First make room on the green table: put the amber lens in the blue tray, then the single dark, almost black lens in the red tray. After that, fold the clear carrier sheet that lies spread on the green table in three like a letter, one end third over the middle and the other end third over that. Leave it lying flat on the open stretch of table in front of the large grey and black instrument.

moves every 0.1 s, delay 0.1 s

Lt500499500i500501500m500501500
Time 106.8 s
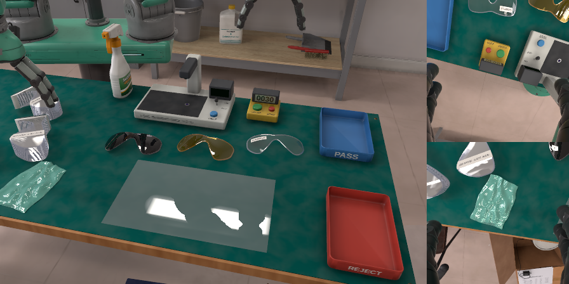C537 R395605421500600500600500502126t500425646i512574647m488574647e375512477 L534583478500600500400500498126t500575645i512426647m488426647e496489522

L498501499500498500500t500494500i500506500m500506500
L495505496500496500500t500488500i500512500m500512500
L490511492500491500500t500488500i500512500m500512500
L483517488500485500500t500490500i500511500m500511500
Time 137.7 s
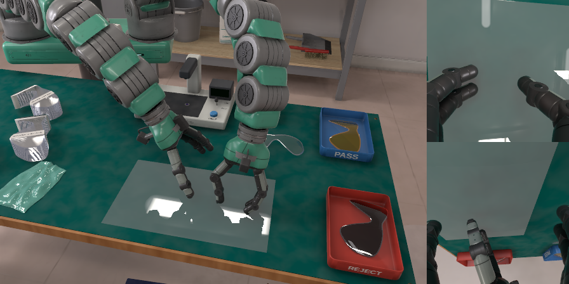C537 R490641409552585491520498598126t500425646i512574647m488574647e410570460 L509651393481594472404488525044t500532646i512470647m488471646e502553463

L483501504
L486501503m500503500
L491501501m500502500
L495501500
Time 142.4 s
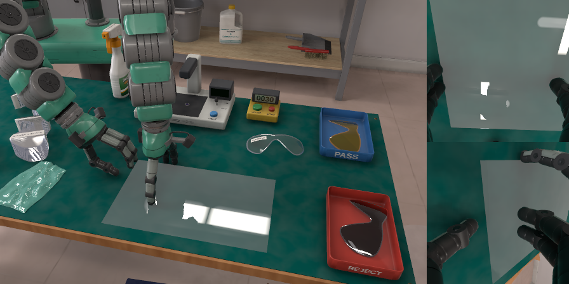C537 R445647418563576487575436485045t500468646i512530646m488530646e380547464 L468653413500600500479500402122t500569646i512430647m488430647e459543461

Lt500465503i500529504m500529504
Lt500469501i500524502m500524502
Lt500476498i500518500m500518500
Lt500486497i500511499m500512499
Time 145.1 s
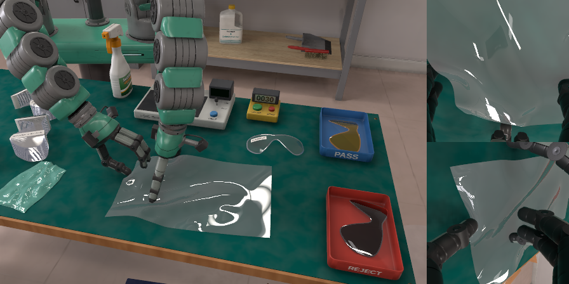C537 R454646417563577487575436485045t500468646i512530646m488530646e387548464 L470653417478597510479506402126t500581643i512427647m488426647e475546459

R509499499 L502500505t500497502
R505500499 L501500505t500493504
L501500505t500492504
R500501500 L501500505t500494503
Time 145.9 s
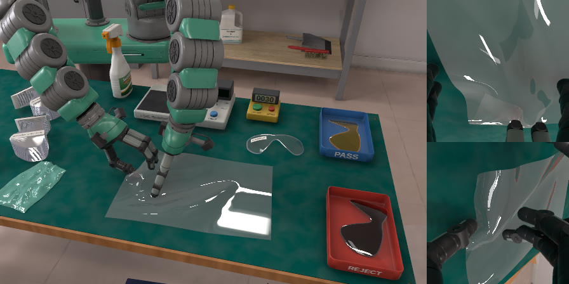C537 R458647416563577487575436484045t500468646i512530646m488530646e390549464 L471652421471595511479505402126t500578645i512426647m488426647e479545461

L501501506500500500500
L501501505
L501501504t500495502
Lt500496501
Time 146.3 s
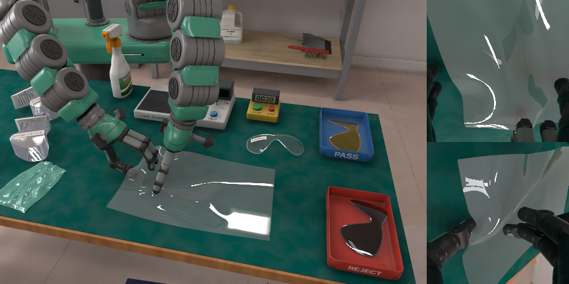C537 R458647416563577487575436484045t500468646i512530646m488530646e390550464 L471652423471595510479504402126t500575646i512426647m488426647e479544462

hold
hold
hold
hold
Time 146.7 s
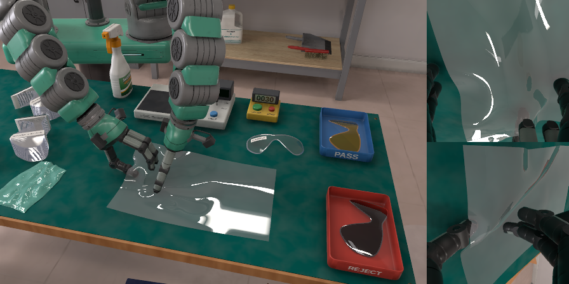C537 R458647416563577487575436484045t500468646i512530646m488530646e390550464 L471652424471595510479504402126t500574645i512426647m488426647e479544462

hold
hold
Lt500498502
hold
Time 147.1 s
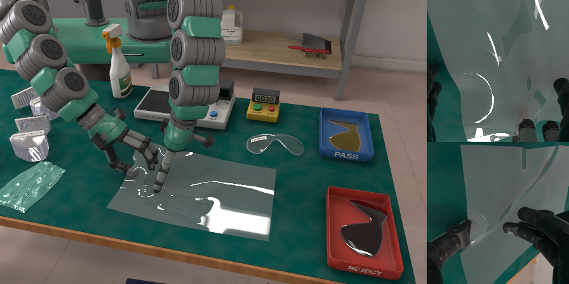C537 R458647416563577487575436484045t500468646i512530646m488530646e390550464 L471652424471595510479504402126t500574645i512426647m488426647e479544462

Lt500498501
hold
hold
hold
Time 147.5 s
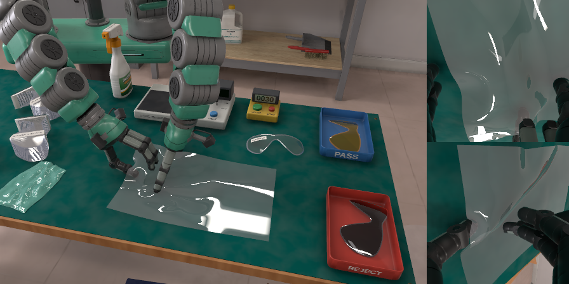C537 R458647416563577487575436484045t500468646i512530646m488530646e390550464 L471652424471595510479504402126t500574646i512426647m488426647e479543462

hold
hold
Lt500499501
hold
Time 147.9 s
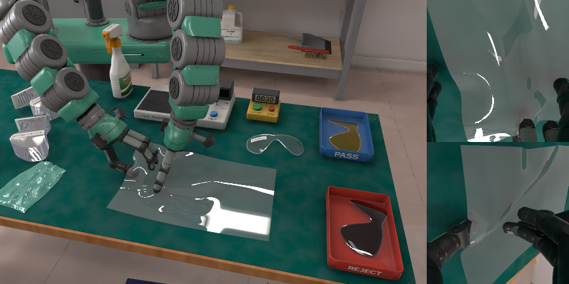C537 R458647416563577487575436484045t500468646i512530646m488530646e390550464 L471652424471595510479504402126t500574646i512426647m488426647e479544462

Lt500499500
R501501499 L500501500502500502500
R504502499 L501501499503499506500
R507502498 L502500499504499509500t500499500
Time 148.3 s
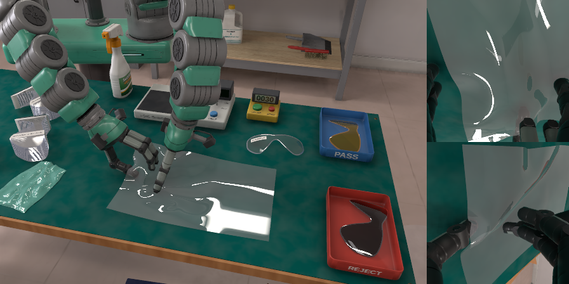C537 R458647416563577487575436484045t500468646i512530646m488530646e390550464 L471652424469594511479504402126t500575645i512426647m488426647e480544462

R509501497 L502500499504499510500
R507500497 L503498500503500508500
L505492499
L509483498498500499500t500501500
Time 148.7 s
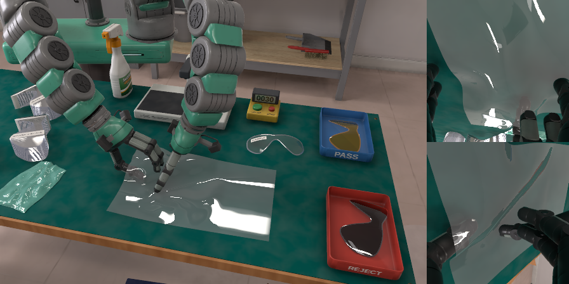C537 R461648415563577487575436484045t500468646i512530646m488530646e392551464 L472651424458589514479506402126t500574646i512426647m488426647e488549461

L516473496495500496500
L527472490494500494500
L538481481494500491500
L545493475496500488500
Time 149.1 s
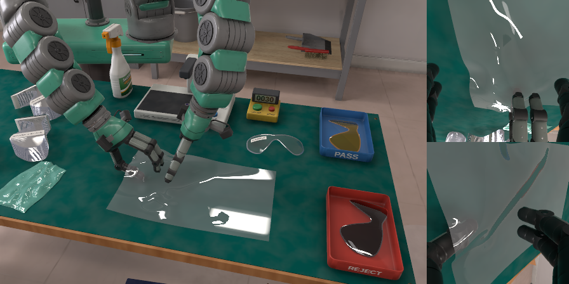C537 R461648415563577487575436484045t500468646i512530646m488530646e392551464 L481641420464593508480500402126t500575645i512426647m488426647e490541464

L547499472497500487500e512515493
L548500471496500486500e514519493
L548501471496500486500
L545504473496500487500
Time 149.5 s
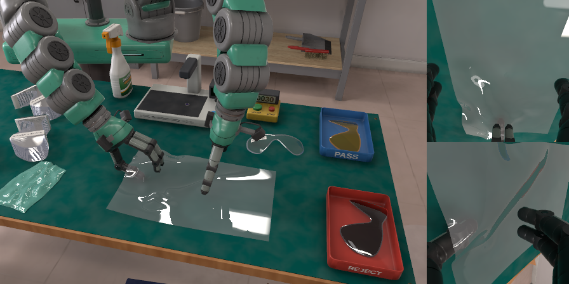C537 R461648415563577487575436484045t500468646i512530646m488530646e392551464 L501640409482598504479500402126t500575645i512426647m488426647e496546462

L542512475496499488500
L533518480497499489500
L521526487498500492500
R500500499 L510526492498500495500
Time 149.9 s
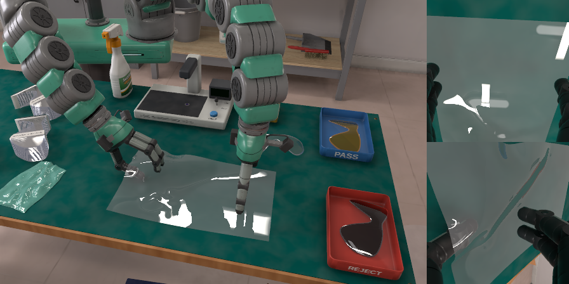C537 R461648415563577487575436484045t500468646i512530646m488530646e392551464 L518645400497600502480501402126t500575645i512426647m488426647e501558458

L504522497
L501515499
hold
hold
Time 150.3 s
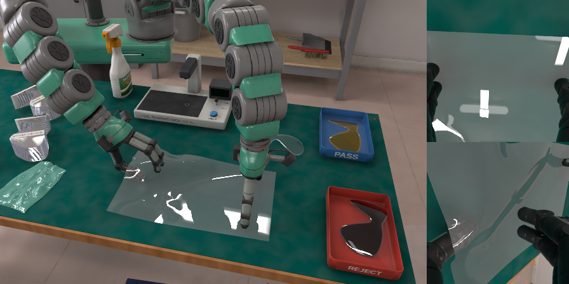C537 R461648415563577487575436484045t500468646i512530646m488530646e392552464 L519653399500600500480500402126t500575645i512426647m488426647e501564456

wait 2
Lm500501500
Rt500498500i500503501m500503501
R501499497t500493500i500508501m500508501
R502496493500499500500i500507500m500507500
R503492490
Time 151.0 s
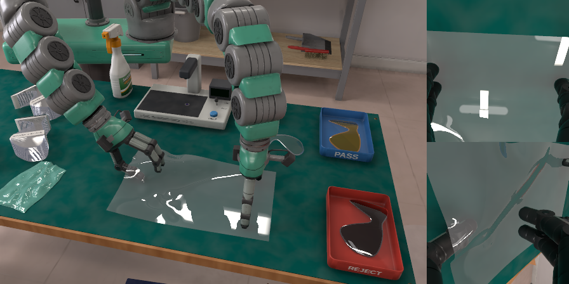C537 R461647415563577487575436484050t500466646i512533647m488533647e392552464 L519653399500600500480500402126t500575645i512426647m488426646e500564456

R504489488499499501500
R507481491498500501500i500501500m500501500
R511474496496500502500 Li500500499
R516472499495500503500 Lm500502500
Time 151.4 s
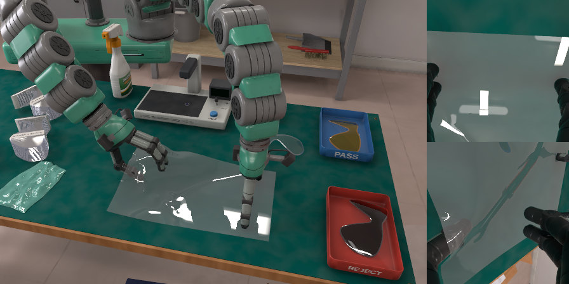C537 R463642410562577487576437486059t500461646i512537646m488537646e393551463 L519653399500600500480500402126t500575645i512426647m488426646e500564456

R521474499495500503500
R524477497495500503500
R527479497494500503500 Li500500501m500501501
R528483496494501502500
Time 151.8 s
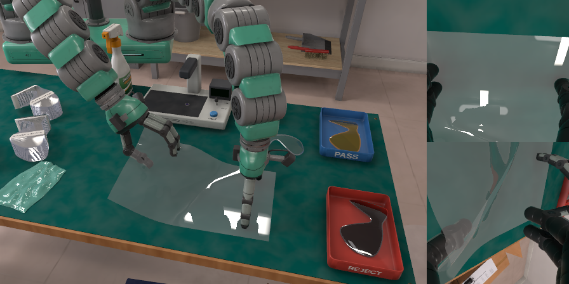C537 R471632410558579481579440490059t500461646i512538647m488538647e399545468 L519653399500600500480500402126t500575645i512426646m488426646e500564456

R527490497495501502500
R521494496497500502500
R514497498498500501500
R506499499
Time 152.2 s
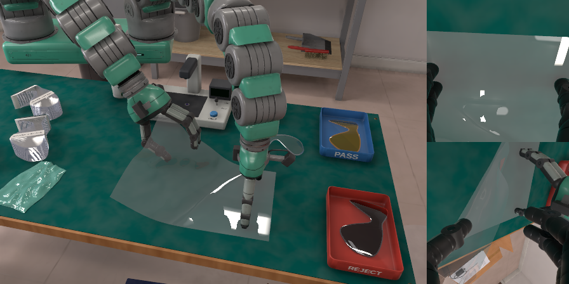C537 R482626408555580476581442494059t500461646i512538647m488538647e406546470 L519653399500600500480500402126t500575645i512426647m488427647e500564456

hold
hold
hold
Lm500500501
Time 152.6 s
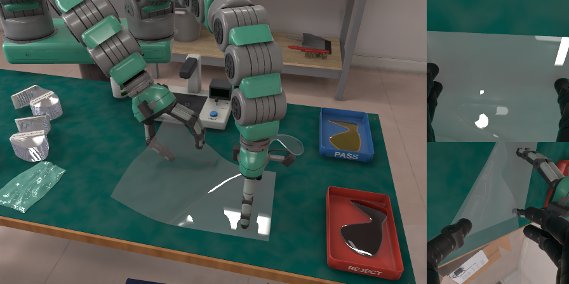C537 R483626408555580475581442494059t500461646i512538647m488538647e407546470 L519653399500600500480500402126t500575645i512426647m488427647e500564456

Lm500500501
Lm500499500
Lm500500499
Lm500499499
